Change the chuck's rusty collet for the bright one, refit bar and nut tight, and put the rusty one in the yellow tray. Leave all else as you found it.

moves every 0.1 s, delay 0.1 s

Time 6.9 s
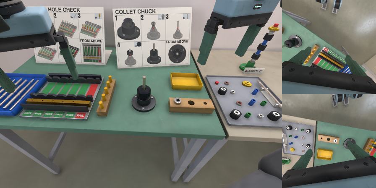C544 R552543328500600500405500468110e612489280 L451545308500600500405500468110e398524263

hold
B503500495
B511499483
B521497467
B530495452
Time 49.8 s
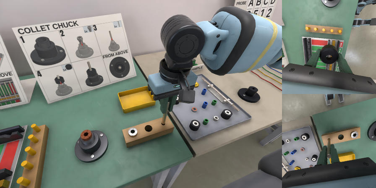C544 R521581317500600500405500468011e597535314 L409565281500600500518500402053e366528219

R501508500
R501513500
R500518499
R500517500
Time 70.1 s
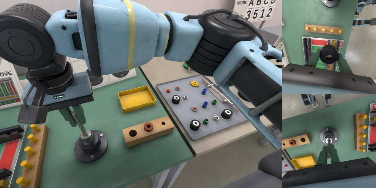C544 R461574302500600500405500468011e537528315 L409564281500600500518500402053e366528219

R500519500
R500514500
R501509500
R501504501e500498500
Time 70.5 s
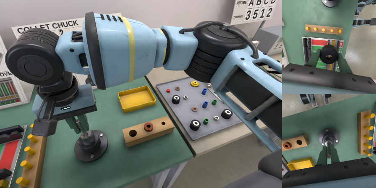C544 R461582302500600500405500468011e537533315 L409564281500600500518500402053e366528219

hold
hold
R500501500
R500501500500500500514
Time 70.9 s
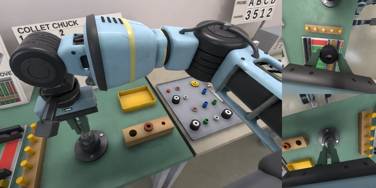C544 R461583302500600500405500468011e537532315 L409564281500600500518500402053e366528219

R500501500500500500513
R500500500
hold
hold
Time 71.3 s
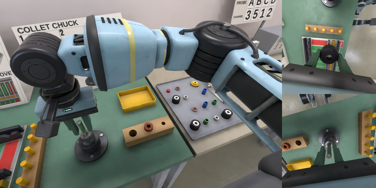C544 R461583302500600500405500468024e537532315 L409564281500600500518500402053e366528219

R500499500
R500497500500500500509
R500488500
R500477500500500500503
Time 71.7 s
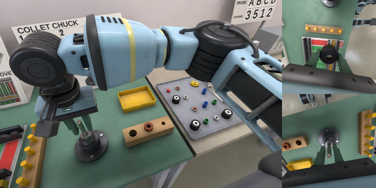C544 R461582302500600500405500468033e537531315 L409564281500600500518500402053e366528219

R504466501
R511461503500500500507 L501499501
R526472508 L509500504
R540486512500500500506e538492509 L519500508
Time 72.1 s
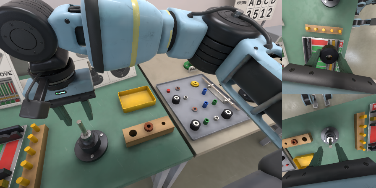C544 R463569303500600500405500468041e539526315 L409564281500600500518500402053e366528220

R548496515 L531501513
R549499515500500500506 L540501517
R549501515 L544501519
R549501515500500499507 L545500519e522490538
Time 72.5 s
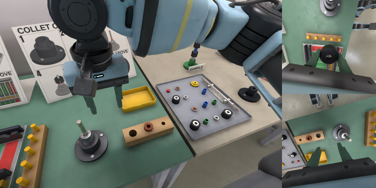C544 R482566308499600500405499468053e558525319 L421565286500600500518500402053e370526230

R549501515 L545501518e524489536
R546500515500500499505 L544502518
R541500514 L544503519
R535500512 L543503519
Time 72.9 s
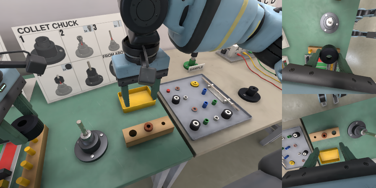C544 R503566314500600500405500468065e579528318 L441566294500600500518500402053e381522246

R525500508e524501494 L538501516
R516500505e517498495 L531501512
R507500502e508500498 L521502508
R502500500500500500504e502499499 L512503505
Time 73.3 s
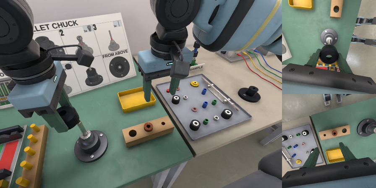C544 R515566318500600500405500468065e590528315 L457567300500600500518500402053e393521259

L505502503
R500500500500500500497
L500498500
hold
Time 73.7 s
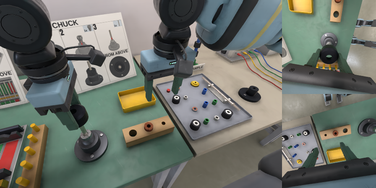C544 R516566318500600500405500468066e591528315 L461567302500600500518500402053e396521261

hold
hold
L499508499
L499517499
L500524499e498509501
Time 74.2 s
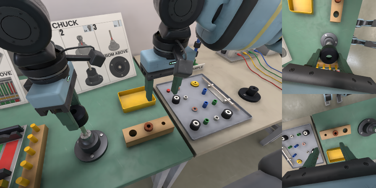C544 R516566318500600500405500468066e591528315 L461569302500600500518500402053e396522261

L500528500e498509501
L500531500e498514502
L500531500
L500525500
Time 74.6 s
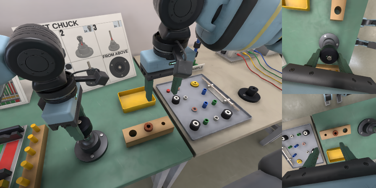C544 R516566318500600500405500468066e591528315 L461581302500600500518500402053e395527262

L500516500
L500511500
L500509500
L500505500500504500500
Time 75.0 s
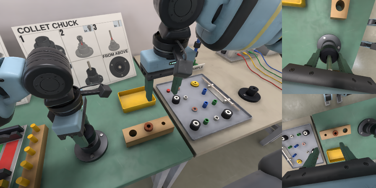C544 R516566318500600500405500468066e591528315 L461590302500600500518500402053e394533262

L500502499500511500500
L500502499500530500500
L500502499500549501500e501502501
L500502499500557501500
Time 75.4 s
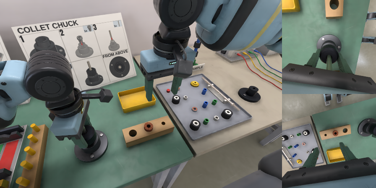C544 R516566318500600500405500468066e591528315 L461591302500600500497500400053e394534262

L500502499500560500500
L500502499500560500500e501504501
L500502499500560500500
L500502499500560500500e500502500
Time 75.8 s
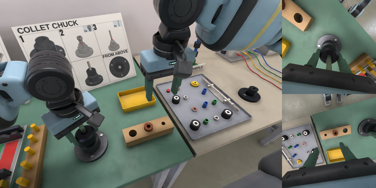C544 R516566318500600500405500468066e591528315 L461591302500600500422500437052e394535262

L500502499500560500500
L500502499500560500500
L500502499500560500500e501503501
L500502499500560500500
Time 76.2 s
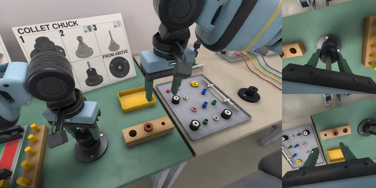C544 R516566318500600500405500468066e591528315 L461591302500600500402500521052e394537263

L500502499500560500500
L499502499500560500500e500502500
L499502499500560501500
L499502499500561500500
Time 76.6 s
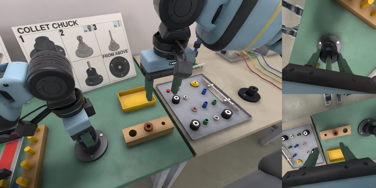C544 R516566318500600500405500468066e591528315 L461591302500600500454500589052e394537263

L499503499500560500500e500502500
L499503499500560500500
L499503499500560500500
L499503499500559500500e498503499
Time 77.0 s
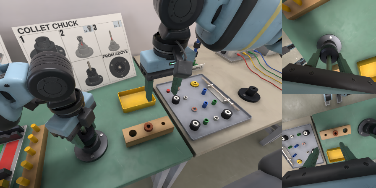C544 R516566318500600500405500468066e591528315 L461591302500600500550500587052e394539263

L499503499501560500500
L499502499501560500500
L499502499500560500500e500502500
L499502499500560500500
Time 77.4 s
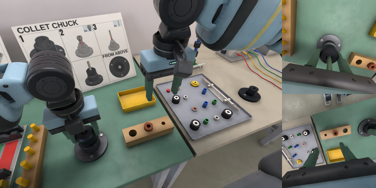C544 R516566318500600500405500468066e591528315 L461591302500600500596500527052e394539263

L499502500500560500500e500502500
L500502500500560500500
L500502500500556500500e500501500
L500502500500535500500
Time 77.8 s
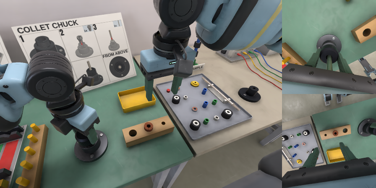C544 R516566318500600500405500468066e591528315 L461591302500600500582500442052e394540263

L500502499500513500500
hold
hold
L500499500500500500500
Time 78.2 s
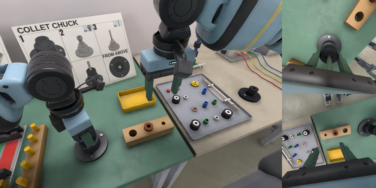C544 R516566318500600500405500468066e591528315 L461591302500600500560500420052e394539263

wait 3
L500502500500501500514
L500503500500498500512
L500503500500477500500
L501500500500455500500
L501499500500445500500e500497500
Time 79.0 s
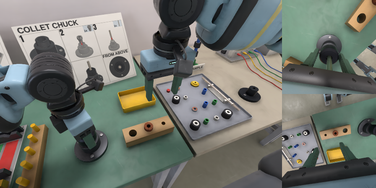C544 R516566318500600500405500468066e591528315 L461592302500600500571500429064e394540263

L500500500500444500500
L500500500500443500500
L500500500500442500500e500497500
L500499500500443500500
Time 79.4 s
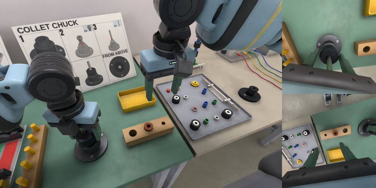C544 R516566318500600500405500468066e591528315 L461592302500600500600500504064e394540263

L500499500500444500500
L500500500500443500500e500499500
L500501500500442500500
L500500500500443500500e499496499
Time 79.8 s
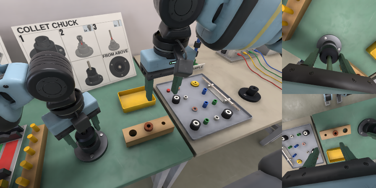C544 R516565318500600500405500468066e591528315 L461591302500600500562500579064e394539263

L500500500500443500500
L500500500500443500500
L500500500500442500500e500498500
L500500500500443500500
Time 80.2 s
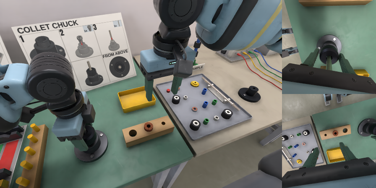C544 R516566318500600500405500468066e591528315 L461592302500600500482500598064e394538263

L500500500500443500500e499496499
L500500500500443500500
L500500500500443500500
L500501500499443499500e499497499
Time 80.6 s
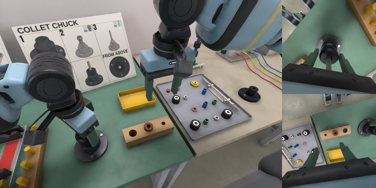C544 R516566318500600500405500468066e591528315 L461591302500600501413499550064e394537263

L500500500500443499500
L500499500500443500500
L500500500500443500500e502496501
L500500500500445500460
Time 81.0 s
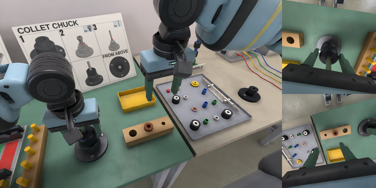C544 R516566318500600500405500468066e591528315 L461592302500600500405500468064e394536263

L500500500500464500460
L500500500500488500460
L499500500500518500490
L499500500500543500490e500501500
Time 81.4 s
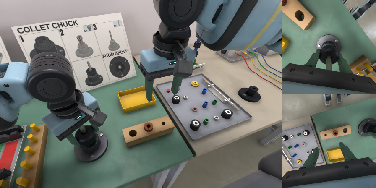C544 R516566318500600500405500468066e591528315 L461591302500600500432500427054e394535262

L499500500500555500490
L500500500500558500500
L500500500500557500500e500501500
L500500500500557500500
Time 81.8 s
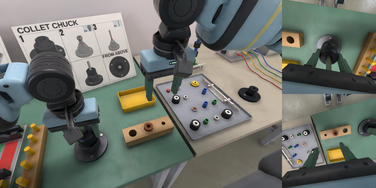C544 R516566318500600500405500468066e591528315 L461591302500600500401500488054e394536262

L500500500500558500500
L500500500500557500500
L500500500500557500500e501501501
L500500500500557500500
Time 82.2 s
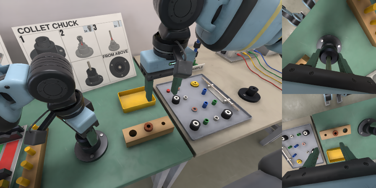C544 R516566318500600500405500468066e591528315 L461592302500600500426500567054e394538263

L500500499500557500500
L500500499500558500500e500501500
L500500499500558500500
L500500499500558500500
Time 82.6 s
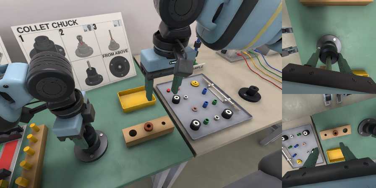C544 R516565318500600500405500468066e591528315 L461591302500600500513500599054e394538262

L500500499500557500500e500500500
L501500499500557500500
L500500499500557500500
L500500499500558500500e500501500
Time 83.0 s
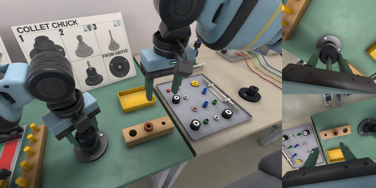C544 R516565318500600500405500468066e591528315 L461591302500600500576500565054e394539263

L500500499500558500500
L500500499500557500500
L500500499500557500500e500501500
L500500499500557500500
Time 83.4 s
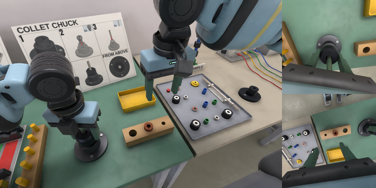C544 R516566318500600500405500468066e591528315 L461591302500600500599500484054e394540263

L500500499500556500500
L500500499500538500500e500500500
L500500499500515500500
hold
